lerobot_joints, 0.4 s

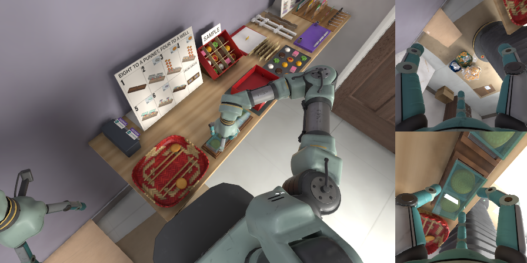R joints 98 62 -118 123 -123 84 27, 388 -314 47, 0 0 -100, -98 -18 0, 73, tips 0 -51 146, 34 22 145, -35 22 146. L joints 121 61 -96 120 -111 126 -74, 378 303 294, 0 0 -100, 0 -100 0, 142, tips 0 82 147, 71 -41 147, -71 -41 147. Torso joints 299. Base. Camera 109 100 873, 38 -37 -85, -63 -77 5
{"right_j1.pos": 98.4, "right_j2.pos": 62.3, "right_j3.pos": -118.3, "right_j4.pos": 123.2, "right_j5.pos": -122.9, "right_j6.pos": 83.7, "right_j7.pos": 27.0, "right_grip.pos": 51, "right_thumb_x.pos": 0.0, "right_thumb_y.pos": -50.6, "right_thumb_z.pos": 146.3, "right_index_x.pos": 34.2, "right_index_y.pos": 22.4, "right_index_z.pos": 145.4, "right_middle_x.pos": -34.6, "right_middle_y.pos": 22.5, "right_middle_z.pos": 145.7, "left_j1.pos": 120.6, "left_j2.pos": 61.4, "left_j3.pos": -95.7, "left_j4.pos": 119.9, "left_j5.pos": -111.1, "left_j6.pos": 125.9, "left_j7.pos": -74.4, "left_grip.pos": 100, "left_thumb_x.pos": 0.0, "left_thumb_y.pos": 82.0, "left_thumb_z.pos": 146.6, "left_index_x.pos": 71.1, "left_index_y.pos": -41.0, "left_index_z.pos": 146.5, "left_middle_x.pos": -71.1, "left_middle_y.pos": -41.0, "left_middle_z.pos": 146.5, "t1.pos": 299.3, "forward.pos": 0.0, "left.pos": 0.0, "turn_left.pos": 0.0}

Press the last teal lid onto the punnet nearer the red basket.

{"right_j1.pos": 99.0, "right_j2.pos": 62.4, "right_j3.pos": -118.1, "right_j4.pos": 123.5, "right_j5.pos": -122.5, "right_j6.pos": 84.3, "right_j7.pos": 26.8, "right_grip.pos": 49, "right_thumb_x.pos": 0.0, "right_thumb_y.pos": -47.4, "right_thumb_z.pos": 146.5, "right_index_x.pos": 32.8, "right_index_y.pos": 19.0, "right_index_z.pos": 146.1, "right_middle_x.pos": -33.4, "right_middle_y.pos": 19.0, "right_middle_z.pos": 146.4, "left_j1.pos": 120.6, "left_j2.pos": 61.4, "left_j3.pos": -95.7, "left_j4.pos": 119.9, "left_j5.pos": -111.1, "left_j6.pos": 125.9, "left_j7.pos": -74.4, "left_grip.pos": 100, "left_thumb_x.pos": 0.0, "left_thumb_y.pos": 82.0, "left_thumb_z.pos": 146.6, "left_index_x.pos": 71.1, "left_index_y.pos": -41.0, "left_index_z.pos": 146.5, "left_middle_x.pos": -71.1, "left_middle_y.pos": -41.0, "left_middle_z.pos": 146.5, "t1.pos": 299.3, "forward.pos": 0.0, "left.pos": -0.1, "turn_left.pos": 0.0}
